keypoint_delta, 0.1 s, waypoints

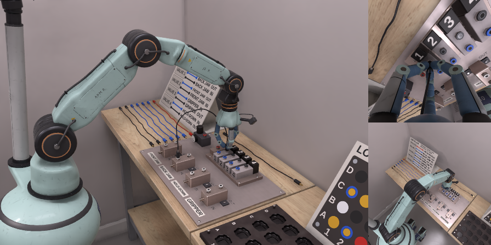R 153 683 1202, 0 100 0, -78 0 -63, 6, tips 0 -10 146, 9 5 146, -11 7 146. Camera 755, -1 44 90, 100 2 0

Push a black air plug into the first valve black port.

R499499499503500503496500497t500513493i484491490m517490490
